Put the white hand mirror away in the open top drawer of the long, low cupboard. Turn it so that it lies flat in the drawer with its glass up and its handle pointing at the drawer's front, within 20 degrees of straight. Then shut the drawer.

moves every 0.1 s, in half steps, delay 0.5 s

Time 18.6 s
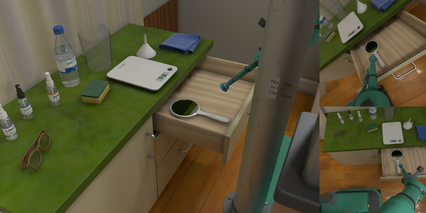C537 R549646469445577533576529558040e585509387

R543512468495514535500
R543518468495512536500
R539520469493512537500
R533522470493510535500
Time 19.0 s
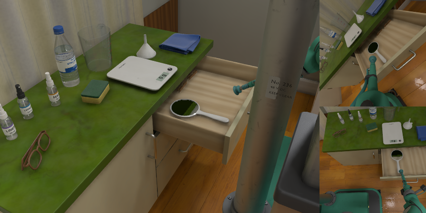C537 R558645462433562540573549547040e594514385

R524526475494508533500
R516528483494508533500
R508532490494508531500
R505532495493506529500
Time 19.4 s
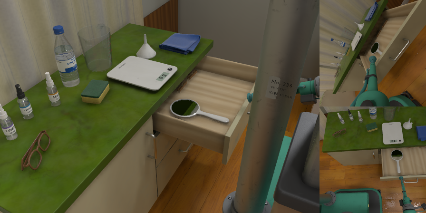C537 R567648455423544546562569538040e607524388

R501534498493504529500
R502536499494504531500
R501536498493504527500
R501536498494502522500
